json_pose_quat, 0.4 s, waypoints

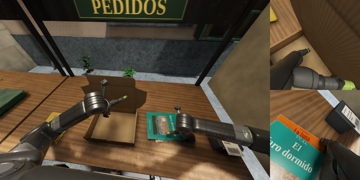R 296 -241 845, -2 26 -96, 9 -96 -26, 96, tips 15 -37 106, 25 139 102, 3 149 107, -16 136 106, -35 120 90. L 357 133 991, 31 -66 -69, -27 -75 60, 96, tips 80 10 104, 25 -136 106, 4 -142 112, -16 -136 107, -35 -119 90. Base. Camera 72 9 1462, 69 8 -72, 11 -99 0
{"right": {"position": [0.296, -0.241, 0.845], "rotation": [0.133, -0.990, -0.045, 0.004], "gripper": 0.096, "thumb": [0.015, -0.037, 0.106], "index": [0.025, 0.139, 0.102], "middle": [0.003, 0.149, 0.107], "ring": [-0.016, 0.136, 0.106], "little": [-0.035, 0.120, 0.090]}, "left": {"position": [0.357, 0.133, 0.991], "rotation": [0.344, 0.916, -0.071, 0.195], "gripper": 0.096, "thumb": [0.080, 0.010, 0.104], "index": [0.025, -0.136, 0.106], "middle": [0.004, -0.142, 0.112], "ring": [-0.016, -0.136, 0.107], "little": [-0.035, -0.119, 0.090]}, "base": [0.000, 0.000, 0.000]}

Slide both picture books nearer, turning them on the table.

{"right": {"position": [0.290, -0.232, 0.845], "rotation": [0.139, -0.990, -0.025, 0.001], "index": [0.025, 0.137, 0.105], "middle": [0.008, 0.141, 0.114], "ring": [-0.016, 0.136, 0.105]}, "left": {"rotation": [0.344, 0.916, -0.071, 0.194], "thumb": [0.080, 0.010, 0.105], "index": [0.025, -0.137, 0.104], "middle": [0.004, -0.142, 0.113], "ring": [-0.016, -0.135, 0.107], "little": [-0.035, -0.120, 0.090]}}
